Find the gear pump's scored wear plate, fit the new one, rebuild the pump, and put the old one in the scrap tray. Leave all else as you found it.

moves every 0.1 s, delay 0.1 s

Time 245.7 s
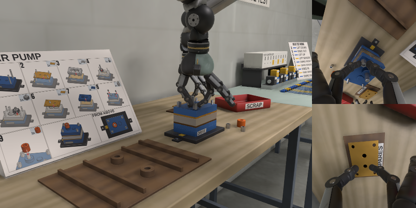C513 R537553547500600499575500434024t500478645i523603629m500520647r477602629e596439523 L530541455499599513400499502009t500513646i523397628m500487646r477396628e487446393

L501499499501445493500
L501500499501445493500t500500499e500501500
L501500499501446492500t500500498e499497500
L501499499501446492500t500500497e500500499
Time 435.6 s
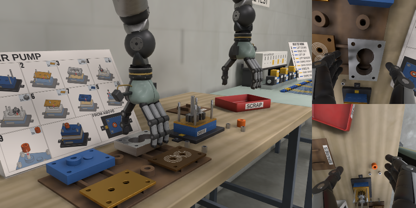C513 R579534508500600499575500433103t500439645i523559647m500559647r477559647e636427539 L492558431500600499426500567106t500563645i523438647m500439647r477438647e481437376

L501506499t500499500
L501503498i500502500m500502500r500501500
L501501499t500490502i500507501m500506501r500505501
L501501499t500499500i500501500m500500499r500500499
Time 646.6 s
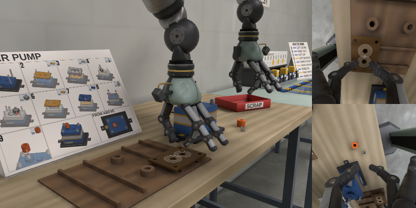C513 R573537473500600500562500422024t500479645i523603629m500520647r477603629e602426529 L516553411499600499426500567024t500521645i523397629m500480646r477397629e480440360

R501535500500496500500
R501532500500499500500
R501526500
R501520500
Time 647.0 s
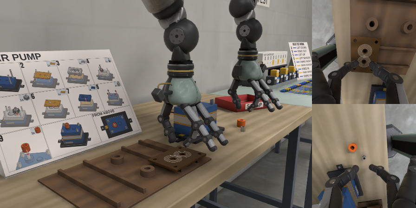C513 R573551473500600500565500424024t500479645i523603629m500520647r477603629e601436527 L516553411499600499426500567024t500521645i523397629m500480646r477397629e480440360

R501514500
R501509500
R501506500e504508501
R502503499e504507501
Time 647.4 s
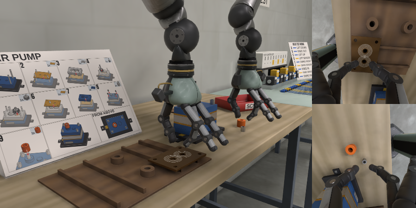C513 R573556473500600500565500424024t500479645i523603629m500520647r477603629e602440527 L516553411499600499426500567024t500521645i523397629m500480646r477397629e480440360

R502502500
R501501500
hold
hold
hold
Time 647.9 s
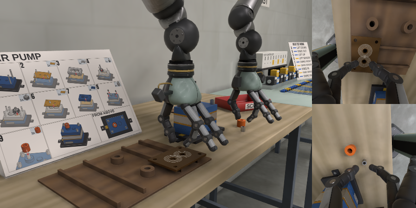C513 R574557473500600500565500424024t500478645i523603629m500520647r477603629e602441527 L516553411499600499426500567024t500521645i523397629m500480646r477397629e480440360

hold
Rt500496500m500504500
Rt500493500m500507500
Rt500490500m500510500
Rt500489500m500511500
Rt500488500m500511500
Rt500488500m500512500
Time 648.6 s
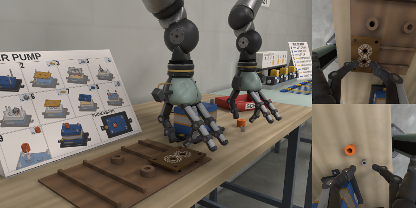C513 R574557473500600500565500424045t500468645i523603629m500531647r477603629e602441527 L516553411499600499426500567024t500521645i523397629m500480646r477397629e480440360

Rt500487500m500512500
Rt500487500m500512500
Rt500487500m500512500
Rt500487500m500511500
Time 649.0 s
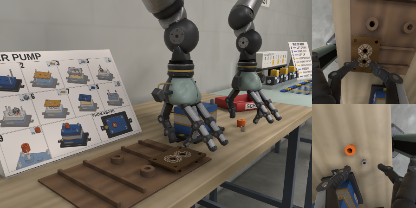C513 R574557473500600500565500424073t500454645i523603629m500545647r477603629e602441527 L516553411499600499426500567024t500521645i523397629m500480646r477397629e480440360

Rt500487499m500511499
Rt500488499m500511499
R501500499500498500500t500509500m500495500
R501503499500496500500t500516500m500488500
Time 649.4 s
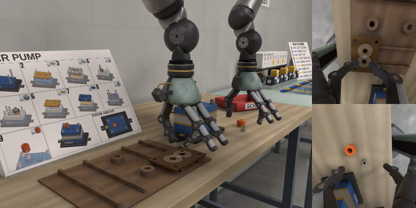C513 R574557473500600500565500424100t500441645i523603629m500558647r477603629e602441527 L516553411499600499426500567024t500521645i523397629m500480646r477397629e480440360

R500506499500495500500t500516500
R501508499500496500500t500508500m500491500
R502510499500497500500t500502500m500491500
R501511500t500501500m500489500e503511499
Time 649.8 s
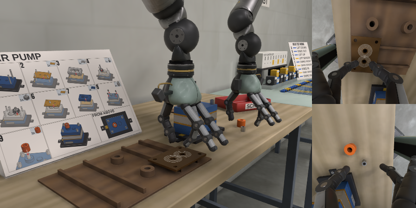C513 R574560473500600499570499429070t500456645i523603629m500544647r477603629e601443526 L516553411499600499426500567024t500521645i523397629m500480646r477397629e480440360

R501510500t500504500m500488500e506513500
R502508500t500507500m500488500e507513500
R501505500t500510500m500489500e506510500
R502503500t500511500m500489500e503505500
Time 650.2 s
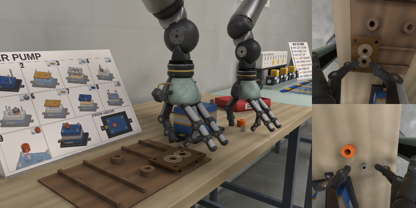C513 R574565473500600499571499429053t500460645i523603629m500531647r477603629e604449526 L516553411499600499426500567024t500521645i523397629m500480646r477397629e480440360

Rt500512500m500495500
Rt500512500m500495500
Rt500503499i500499501m500496499
Rt500506498i500497503m500487497r500497502
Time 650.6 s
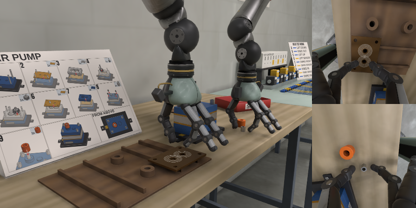C513 R574565473500600499571500429032t500473646i523603629m500522647r477603629e604449526 L516553411499600499426500567024t500521645i523397629m500480646r477397629e480440360

Rt500504499i500499500m500498500r500500499
Rm500498500r500501499
R500499499500501500500t500509498i500499501m500492497r500498502
R499500499500502500500t500501501i500503497m500503501r500501500
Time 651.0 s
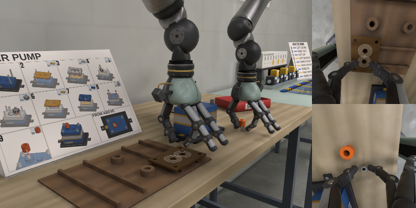C513 R574565473500600499571500429022t500477644i523599632m500517646r477602629e604449526 L516553411499600499426500567024t500521645i523397629m500480646r477397629e480440360

Rt500500501
hold
Ri500503498
R501499500
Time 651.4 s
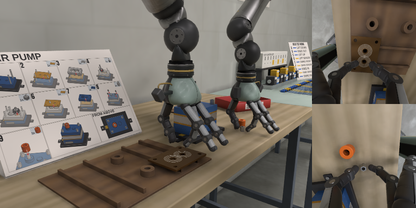C513 R573565473500600499569500428023t500478645i523599632m500519647r477603629e604449526 L516553411499600499426500567024t500521645i523397629m500480646r477397629e480440360

Ri500503497
hold
Rt500504500m500496500
Rt500505500m500495500
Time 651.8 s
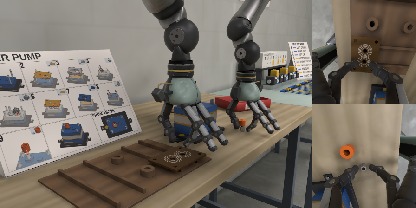C513 R573565473500600499570500428023t500478645i523602629m500519647r477603629e604449526 L516553411499600499426500567024t500521645i523397629m500480646r477397629e480440360

Rt500505500m500495500
Rt500505500m500494500
Rt500505500m500495500
Rt500505500m500494500
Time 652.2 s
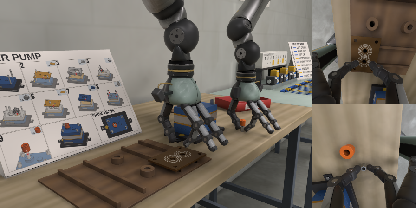C513 R573565473500600499570500428012t500484645i523602629m500513647r477603629e604449526 L516553411499600499426500567024t500521645i523397629m500480646r477397629e480440360

Rt500502499m500496498
Rt500507497i500496503m500487494r500498502
Rt500513494i500494505m500480490r500495505
Rt500515493i500494505m500478489r500492506
Ri500494505r500493506
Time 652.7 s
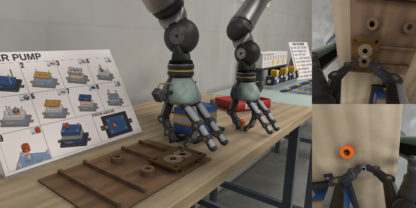C513 R573565473500600499570500428007t500486645i523597633m500511646r477597634e604449526 L516553411499600499426500567024t500521645i523397629m500480646r477397629e480440360

Ri500494505r500494505
Ri500493505m500478489r500493505
Ri500493504
Ri500493504r500497502
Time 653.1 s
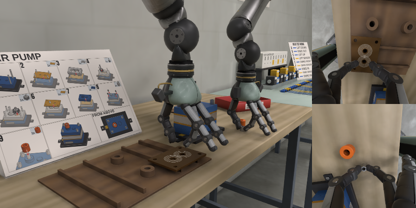C513 R573565473500600499570500428007t500486644i523589639m500511646r477588641e604449526 L516553411499600499426500567024t500521645i523397629m500480646r477397629e480440360

R501495500i500493504
R502488500i500493504r500503498
R502480500i500493503
R502472501
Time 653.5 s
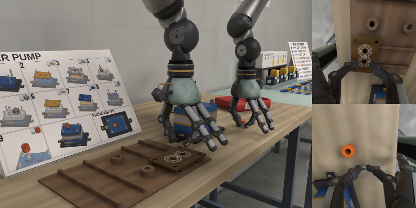C513 R573560473500600499570500428007t500486644i523581644m500511646r477586642e604446527 L516553411499600499426500567024t500521645i523397629m500480646r477397629e480440360

R501464501i500497501
R501458499e499472505
R500458499500496500500e498469504
R496461500500491500500
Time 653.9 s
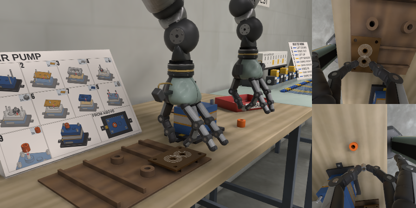C513 R573543473499600499571500430007t500486644i523578645m500511646r477586642e605435529 L516553411499600499426500567024t500521645i523397629m500480646r477397629e480440360

R493468501500484500500
R490477502500477500500
R488485503500471500500
R485492503500467500500
